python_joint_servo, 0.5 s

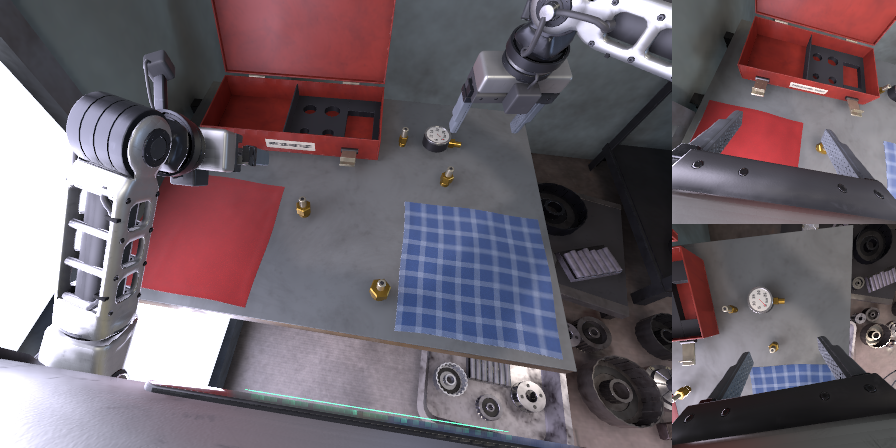R joints 81 34 -86 81 -105 79 -140, 557 -173 134, 20 3 -98, 13 -99 0, 90. L joints 4 13 -6 134 7 -96 13, 432 225 136, 64 0 -77, 0 -100 0, 110. Torso joints 460. Base. Head 8 58. Camera 108 10 498, 52 7 -85, 14 -99 0
right.servo_j([1.408, 0.599, -1.499, 1.412, -1.827, 1.376, -2.447])
right.gripper.move(0.090)
left.servo_j([0.071, 0.231, -0.098, 2.337, 0.128, -1.683, 0.232])
left.gripper.move(0.110)
torso.move(0.460)
base.move(0.000, 0.000, 0.000)
head.move(0.140, 1.013)

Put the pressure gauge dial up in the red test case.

right.servo_j([1.418, 0.376, -1.491, 1.028, -1.783, 1.357, -2.674])
head.move(0.141, 1.011)
